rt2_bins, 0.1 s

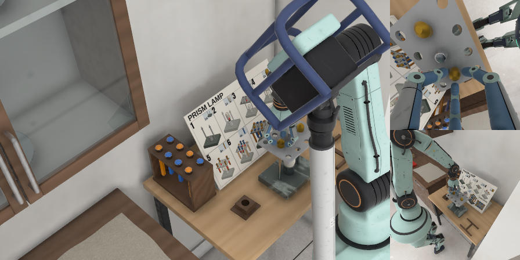R 334 -38 989, 0 0 -100, -59 81 0, 32, tips 0 -24 146, 21 11 147, -21 12 147. Base. Camera -539 819 2231, 61 -38 -70, -59 -80 -9

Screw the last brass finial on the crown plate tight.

0 128 128 126 128 128 156 198 128 128 128 128 128 128 128 128 128 128 128 128
